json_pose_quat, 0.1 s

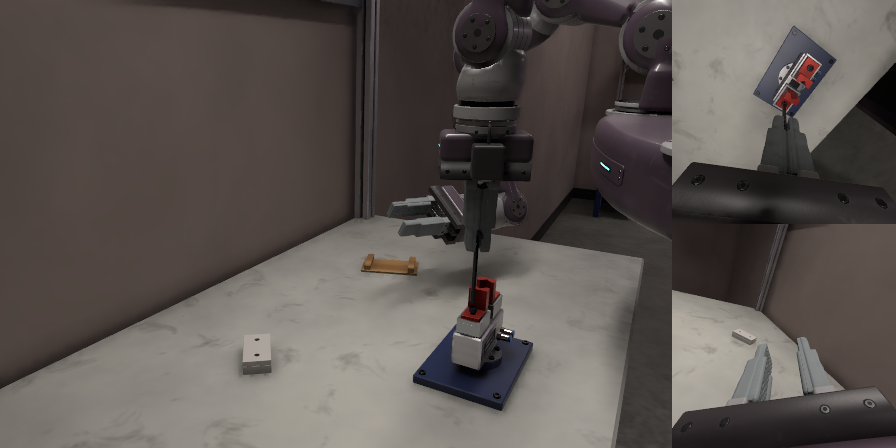R 413 -115 136, 68 73 4, 61 -60 51, 32. L 278 100 185, -1 0 -100, -98 -19 1, 4. Base. Camera 238 702 378, 32 -90 -29, -94 -33 0
{"right": {"position": [0.413, -0.115, 0.136], "rotation": [0.100, -0.538, -0.433, -0.716], "gripper": 0.032}, "left": {"position": [0.278, 0.100, 0.185], "rotation": [0.003, 0.772, -0.636, -0.003], "gripper": 0.004}, "base": [0.000, 0.000, 0.000]}

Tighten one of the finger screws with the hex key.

{"right": {"rotation": [0.100, -0.537, -0.434, -0.716]}, "left": {"position": [0.278, 0.100, 0.184], "rotation": [0.002, 0.905, -0.426, -0.006], "gripper": 0.000}}
